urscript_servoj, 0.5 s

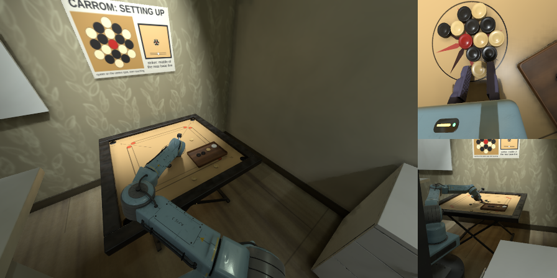R joints -48 80 -83 87 -59 -55 -26, 768 78 535, 69 -11 -72, -16 -99 0, 30. Torso joints 121. Base. Camera 22 152 1127, 77 -30 -56, -36 -93 0
servoj([-0.8310, 1.3946, -1.4563, 1.5166, -1.0246, -0.9586, -0.4564])
rq_move(150)
set_torso([0.121])
set_base([0.000, 0.000, 0.0000])

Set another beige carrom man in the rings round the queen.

servoj([-0.8215, 1.4165, -1.4389, 1.5071, -1.0040, -0.9401, -0.4718])
rq_move(170)
set_base([0.000, 0.000, -0.0002])
